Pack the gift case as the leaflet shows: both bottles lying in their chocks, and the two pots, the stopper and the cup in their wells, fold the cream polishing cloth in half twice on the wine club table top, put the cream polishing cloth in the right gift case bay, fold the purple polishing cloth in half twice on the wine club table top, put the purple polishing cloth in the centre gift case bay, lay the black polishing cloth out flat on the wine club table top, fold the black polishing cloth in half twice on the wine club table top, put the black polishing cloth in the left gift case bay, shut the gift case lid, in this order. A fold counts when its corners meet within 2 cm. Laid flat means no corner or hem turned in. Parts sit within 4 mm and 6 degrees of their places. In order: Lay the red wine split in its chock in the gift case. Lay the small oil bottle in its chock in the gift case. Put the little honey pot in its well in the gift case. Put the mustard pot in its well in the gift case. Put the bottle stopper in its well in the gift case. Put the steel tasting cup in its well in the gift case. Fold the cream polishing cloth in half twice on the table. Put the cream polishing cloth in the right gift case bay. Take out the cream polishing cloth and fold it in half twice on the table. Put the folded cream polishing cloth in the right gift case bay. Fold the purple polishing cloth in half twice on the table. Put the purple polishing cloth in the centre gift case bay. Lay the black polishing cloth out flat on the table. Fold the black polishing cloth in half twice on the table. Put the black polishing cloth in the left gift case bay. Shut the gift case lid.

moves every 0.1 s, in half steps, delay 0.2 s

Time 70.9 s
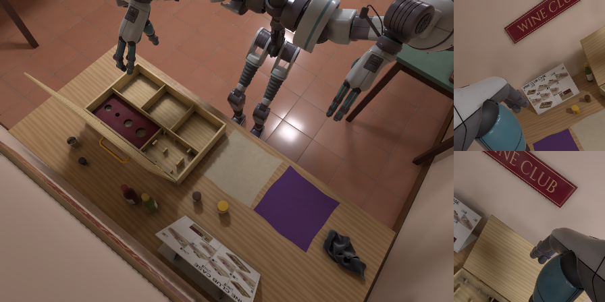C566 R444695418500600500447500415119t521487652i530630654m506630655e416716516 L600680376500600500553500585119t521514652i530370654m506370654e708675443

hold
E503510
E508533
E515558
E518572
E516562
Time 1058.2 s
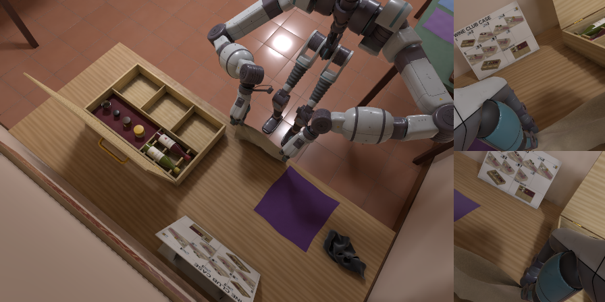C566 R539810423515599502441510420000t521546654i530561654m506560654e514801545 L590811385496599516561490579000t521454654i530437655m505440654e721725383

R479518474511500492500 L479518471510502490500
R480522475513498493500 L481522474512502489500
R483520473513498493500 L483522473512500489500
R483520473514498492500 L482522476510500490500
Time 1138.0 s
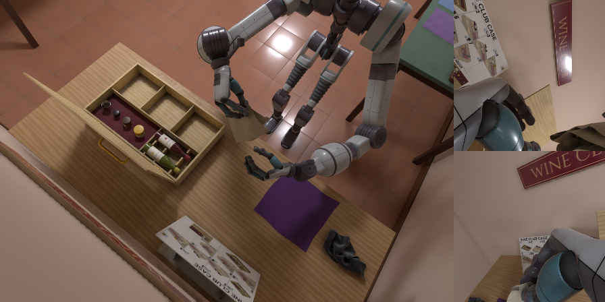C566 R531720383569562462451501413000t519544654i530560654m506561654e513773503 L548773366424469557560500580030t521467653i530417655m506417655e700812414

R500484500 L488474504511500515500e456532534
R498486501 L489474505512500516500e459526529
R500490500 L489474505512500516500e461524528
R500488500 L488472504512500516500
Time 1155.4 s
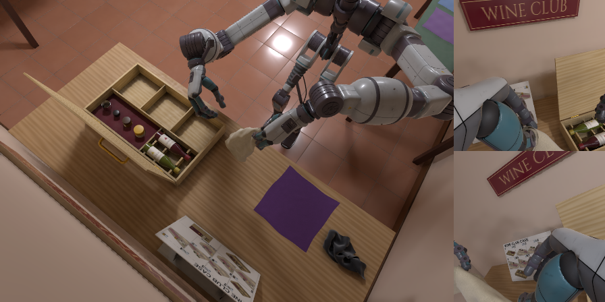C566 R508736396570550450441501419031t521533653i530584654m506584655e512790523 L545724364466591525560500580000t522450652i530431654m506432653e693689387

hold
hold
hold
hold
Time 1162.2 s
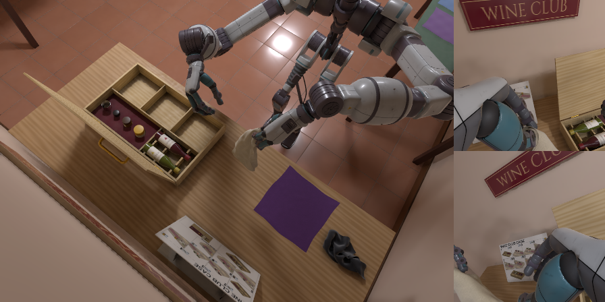C566 R506734397568553449440501420031t521532653i530584654m506584655e510788524 L545724364466591525560500580000t522450652i530431654m506432653e693689387

R508512497495500494500 L504498495486500478500
R511514495494500492500 L504498495485500476500
R511514495494500492500 L506498495487500475500
R513516493495500494500 L506498495487500475500e466466517
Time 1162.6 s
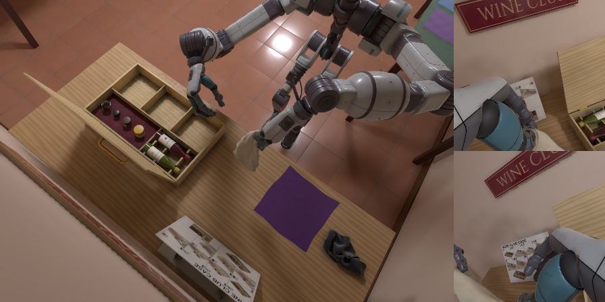C566 R507736397570549448440501420031t521532653i530584654m506584655e512791524 L546724363478596518560498580000t522450652i530431654m506432653e689686388

R513514493494500495500 L508498494485500476500e468466518
R512512496493500493500 L506500495485500476500e466470517
R512516496494500492500 L505502494487500475500e463474517
R511512495494498492500 L504502495487500475500e461474518
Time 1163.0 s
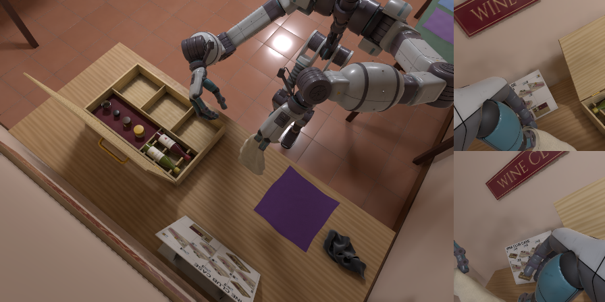C566 R510739395572543446440500420031t521532653i530584654m506584655e515795524 L548724361495599509559496581000t522450652i530431654m506432653e682679391

R511512495495498494500 L504500495485500476500
R511516495495500494500 L505502494485498476500
R513514493495500494500 L505498494486500478500
R515514494494500492500 L506498495488500477500
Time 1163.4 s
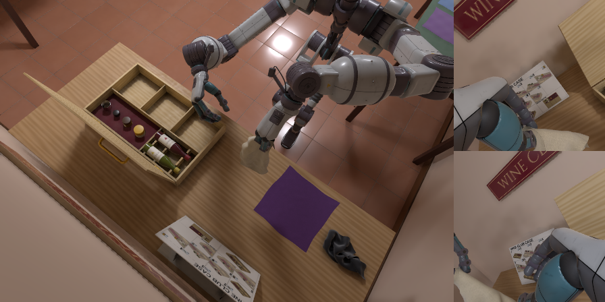C566 R512742394575537445440500420031t521532653i530584654m506584655e519800525 L550724359512599500558493581000t522450652i530431654m506432653e675674395

R515514494494500492500 L506502498487500475500
R513514493494500492500 L505504496487500475500
R509514496495500494500 L505504494485500476500e462480522
R511516495495500494500 L505502494485500476500
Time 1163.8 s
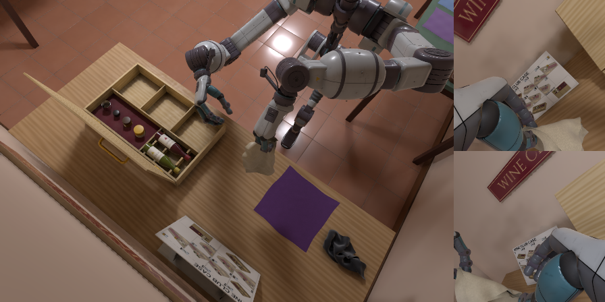C566 R515744393576531443440500420031t521532653i530584654m506584655e523804525 L552724358528596491556491582000t522450652i530431654m506432653e668671398

R513512493495500494500 L506500495485500476500
R513514493494500492500 L506500495487500475500
R511514495494500492500 L506502495488500477500
R509512496 L505504496490500483500
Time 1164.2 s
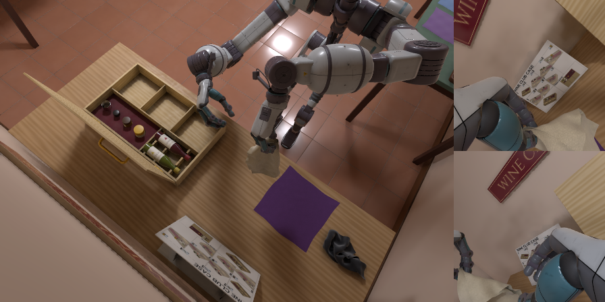C566 R517747392578526442440500420031t521532653i530584654m506584655e526808525 L554724356543588482555490583000t522450652i530431654m506432653e660668402

R508506497498500497500 L503502498492500489500
L502498499495500494500
hold
hold
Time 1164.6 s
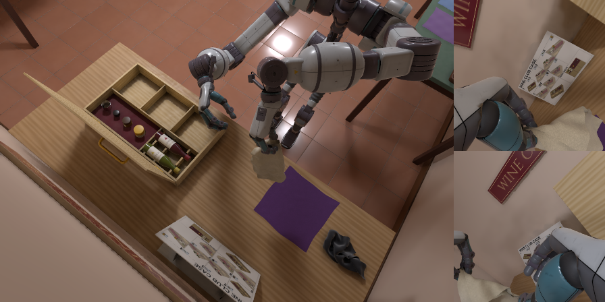C566 R519749391579521442440500420031t521532653i530584654m506584655e529811525 L555724355553581476554489584000t522450652i530431654m506432653e655667405

hold
hold
hold
hold
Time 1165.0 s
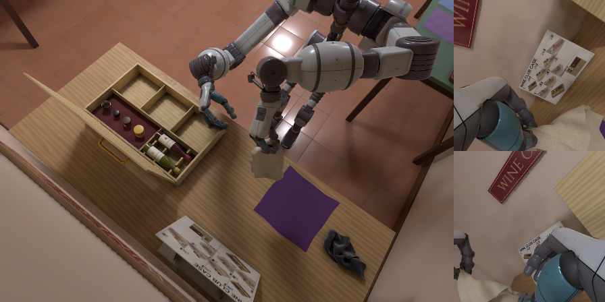C566 R519749391579521442440500420031t521532653i530584654m506584655e530812525 L556724355554581476554489584000t522450652i530431654m506432653e654667405

L500500500
hold
hold
hold
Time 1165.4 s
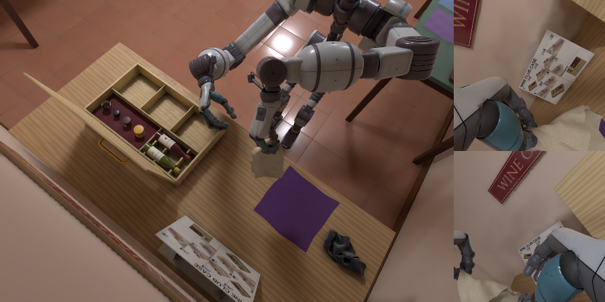C566 R519749391579521442440500420031t521532653i530584654m506584655e530812525 L556724355554581476554489584000t522450652i530431654m506432653e654667405

hold
hold
hold
hold
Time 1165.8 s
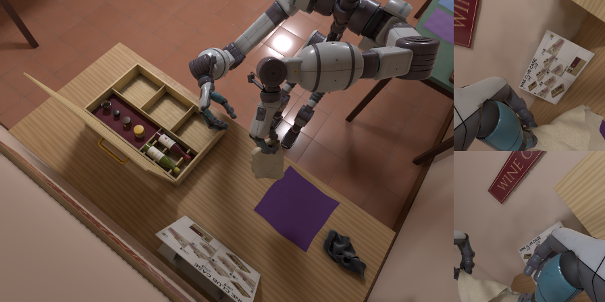C566 R519749391579521442440500420031t521532653i530584654m506584655e530812525 L556724355554581476554489584000t522450652i530431654m506432653e654667405

hold
hold
hold
hold
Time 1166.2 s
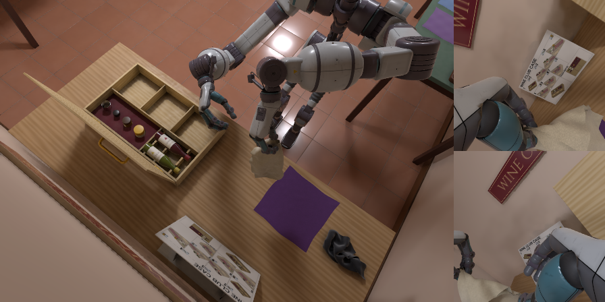C566 R519749391579521442440500420031t521532653i530584654m506584655e530812525 L556724355554581476554489584000t522450652i530431654m506432653e654667405

hold
hold
hold
hold
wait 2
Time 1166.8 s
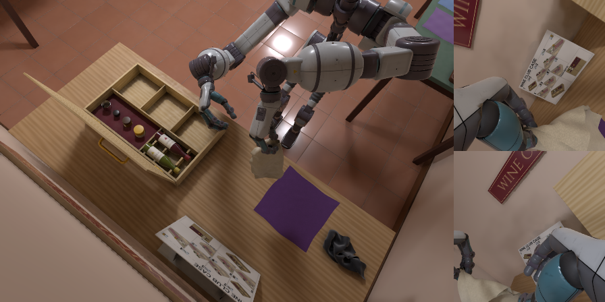C566 R519749391579521442440500420031t521532653i530584654m506584655e530812525 L556724355554581476554489584000t522450652i530431654m506432653e654667405

hold
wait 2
R502500499
R505500494496502495500t500499500i500501500m500501500 L503498498
R511502485493504493500t500498500i500502500 L505494494
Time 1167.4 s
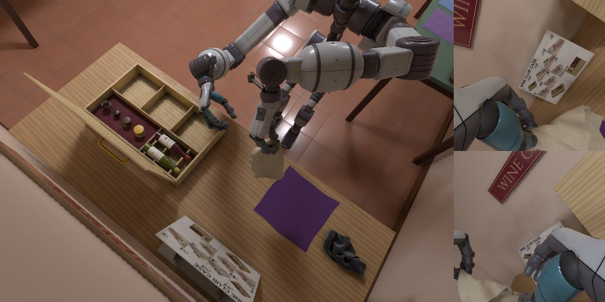C566 R519749391579521442440500420031t521532653i530584654m506584655e530812525 L556724355554581476554489584000t522450652i530431654m506432653e654667405

R518504477490504490500m500502500 L509492491
R523502471488504487500m500501500 L511488492
R524504468487506485500t500498500i500502500m500502500 L510488493e508490504
R527504469487506485500i500501500 L508488494
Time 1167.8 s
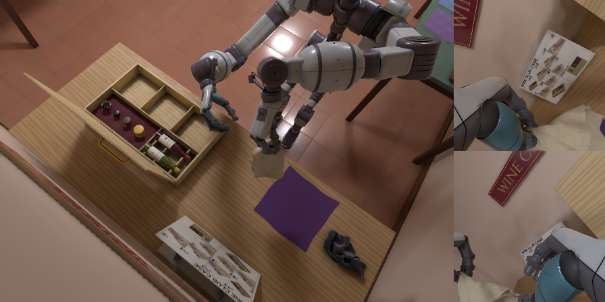C566 R521748388578515440439500421034t521531653i530585654m506585655e533814523 L556723354554581476554489584000t522450652i530431654m506432653e655667405

R525502470485506486500t500497500i500502500m500502500 L508488494
R523504471485506486500t500498500e537520490 L510486493
R523506471487506485500t500497500i500503500m500502500e521514505 L511488492
R523504471487506485500t500499500i500501500e509510509 L510488493
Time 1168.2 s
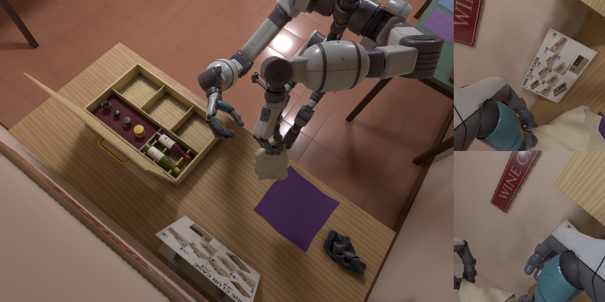C566 R526748382577501436436498423038t521529653i530587654m506587655e543820518 L558721353554581476554489584000t522450652i530431654m506432653e657665405

R524502468487506485500t500497500i500503500m500503500e506508505 L508488494
R524504468487508485500t500499500i500501500m500501500e508506501 L510486493
R525502467487508485500t500497500i500503500m500503500e510504500 L511486492
R527504469487506485500t501499500i500501500m500501500e509504499 L511488492
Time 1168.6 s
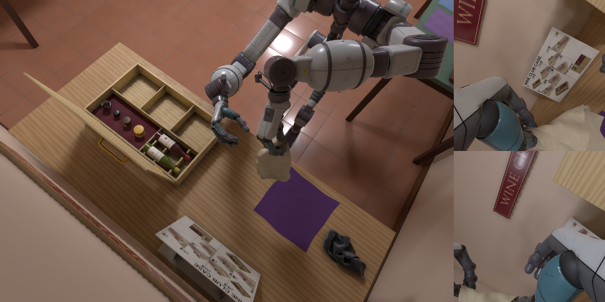C566 R531749375574488434433498426042t521527653i530589654m506589655e545822519 L560718352554581476554489584000t522450652i530431654m506432653e659664405

R525504467487506485500t501497500i500502500m500503500e508504494 L510488493
R524504468487506485500t500499500m500501500e507502493 L508488494
R525502467486506483500t500497500i500503500m500503500e507500490 L507488493
R525504467486506483500t500498500i500501500m500501500e508498487 L509488491
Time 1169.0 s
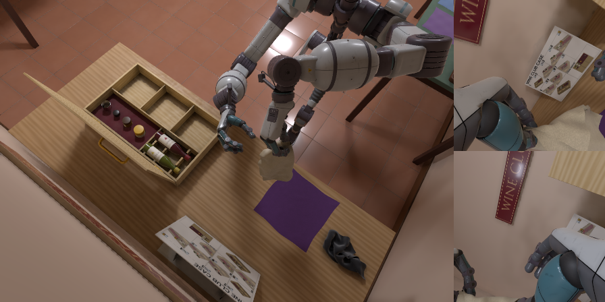C566 R536749368569474432429498429046t521525653i530591654m505592655e547822518 L563716350554581476554489584000t522450652i530431654m506432653e661663405

R525506467487506485500t500497500i500503500m500502500e519504479 L510488493
R524504468488506487500i500501500e529506475 L511488495
R519502474490504490500t500498500i500502500m500502500e528506477 L509492496
R513500483493504493500e518502484 L506494495
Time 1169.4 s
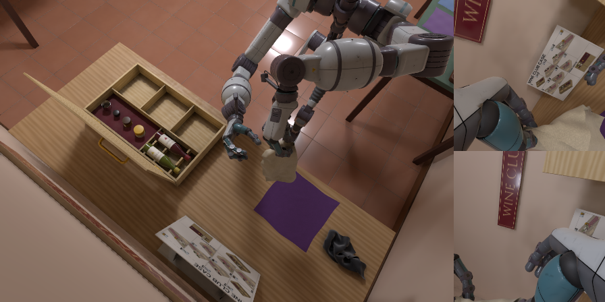C566 R540749362562460433426499432051t521522653i530594655m505594655e549822516 L564713348554581476554489584000t522450652i530431654m506432653e662663405

Re510502493
hold
R498498501
hold
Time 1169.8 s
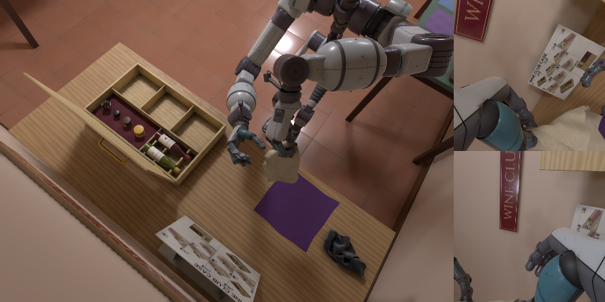C566 R543749358558453433425500434055t521521653i530595655m505596655e552823512 L566712347553581476554489584000t522450652i530431654m506432653e663662405

hold
hold
hold
hold
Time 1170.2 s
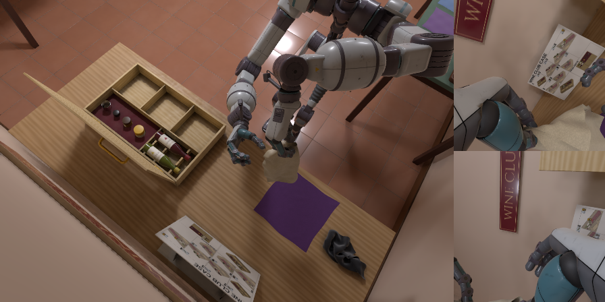C566 R543748358558453433425500434055t521521653i530595655m505596655e553823512 L566712348554581476554489584000t522450652i530431654m506432653e663662405

hold
hold
hold
hold
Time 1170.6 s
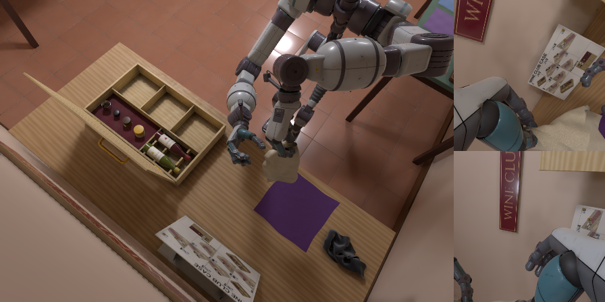C566 R543749358558453433425500434055t521521653i530595655m505596655e553823512 L566712348554581476554489584000t522450652i530431654m506432653e663662405

hold
hold
hold
R505498496
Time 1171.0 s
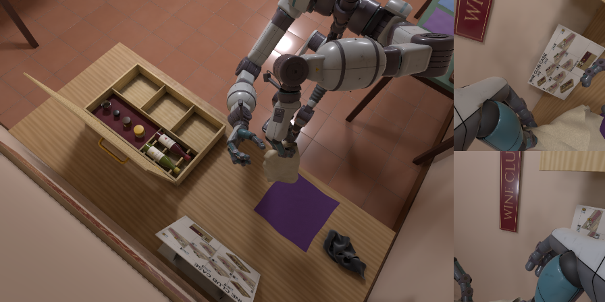C566 R543749358558453433425500434055t521521653i530595655m505596655e553823512 L566712348554581476554489584000t522450652i530431654m506432653e663662405

R510496493
R516492491
R519490489
R521490488
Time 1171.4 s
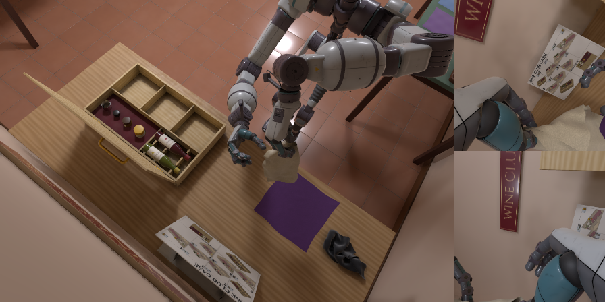C566 R544748357558453433425500434055t521521653i530595655m505596655e554823511 L566712348554581476554489584000t522450652i530431654m506432653e663662405

R521488488499500498500
R519488489
R521488488
R521488485
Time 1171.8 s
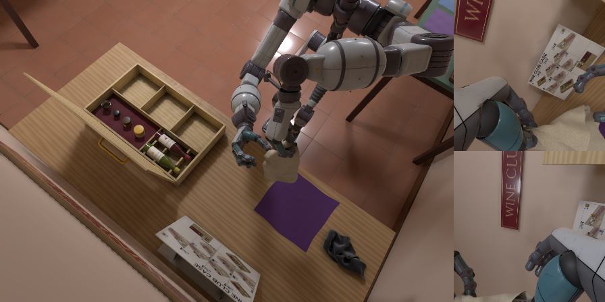C566 R548746355558453434425500434055t521521653i530596655m505596655e559824507 L566712348554581476554489584000t522450652i530431654m506432653e663662405

R523488484
R521486488
R517484490m500499500
R514482495e514496485
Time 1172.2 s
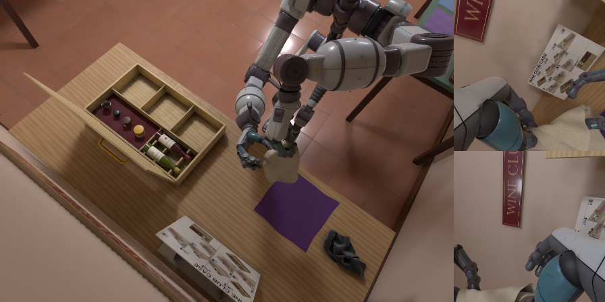C566 R552743352558453434425500434055t521521653i530596655m505596655e565824503 L566712348554581476554489584000t522450652i530431654m506432653e663662405

R512478496t500501500i500499500e506494488
R509476499e505494489
R507474500500498500500m500499500e508494487
R504474502i500499500e503494490
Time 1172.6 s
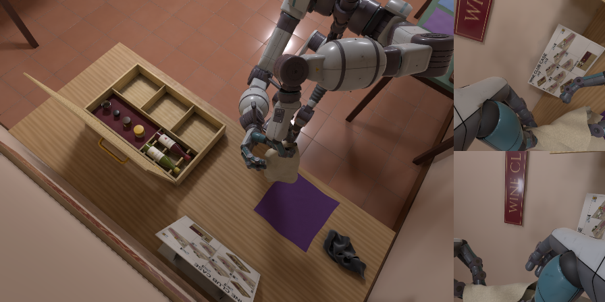C566 R555740351558453434425500434054t521521653i530595655m505595655e569823499 L566712348554581476554489584000t522450652i530431654m506432653e663662405

R501474504t500502500i500498500m500498500e495494494
R496476508504498502500e473490500
R490480510506494505500t501510499i500494499m500496499
R485480513507492507500t500502500i500498500m500497500e436478514
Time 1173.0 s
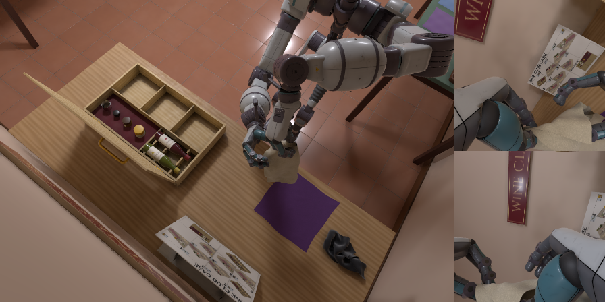C566 R556734351558453434425500434052t521522653i530594655m505594655e569822497 L566712348554581476554489584000t522450652i530431654m506432653e663662405

R485482513507492507500t500503500i500498500e431474517
R485484511506494505500t500510498i500493499m500495499e438476517
R490490507504496505500t499500500i500499500m500499500e449480515
R495496504t500506499i500496499m500497499
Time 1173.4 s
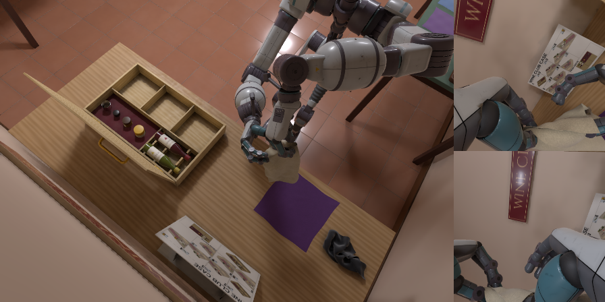C566 R554731353563458435428501430044t522527653i530591654m505591655e558818500 L566712348554581476554489584000t522450652i530431654m506432653e663662405

Rt500494501i500503501m500501501
Rt500496501
hold
hold
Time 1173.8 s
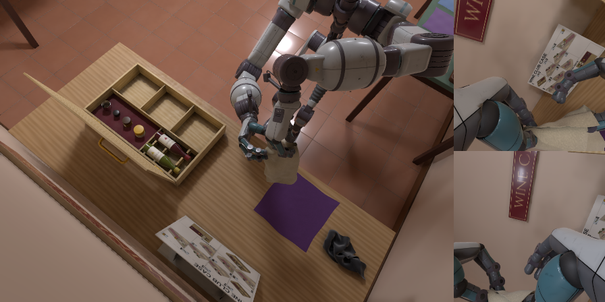C566 R553729354565460435429500429036t522531652i530587654m506588654e552816502 L566712348554581476554489584000t522450652i530431654m506432653e663662405

hold
hold
hold
hold
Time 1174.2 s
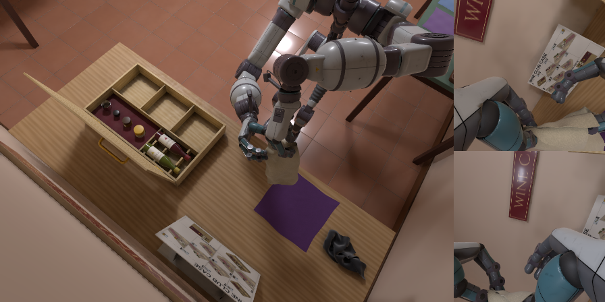C566 R553729354565460435430500429042t521527653i530589655m505589655e552816502 L566712348554581476554489584000t522450652i530431654m506432653e663662405

hold
hold
hold
hold
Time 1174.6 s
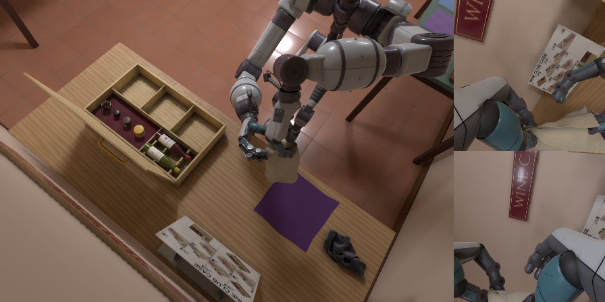C566 R553729354565460435430500429042t521527653i530589655m505589655e552816502 L566712348554581476554489584000t522450652i530431654m506432653e663662405

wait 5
R499494498502498503500t500502500i500499500m500499500e477486502 L500498500502500503500
R496488498506496505500t500503500i500498500m500498500e455472506 L503498500504500509500
R492480499510494510500t500502500i500499500m500499500e442460505 L503496498508500514500
R490478500511492512500t501508499i500495499m500497499e441456503 L503498498508502519500
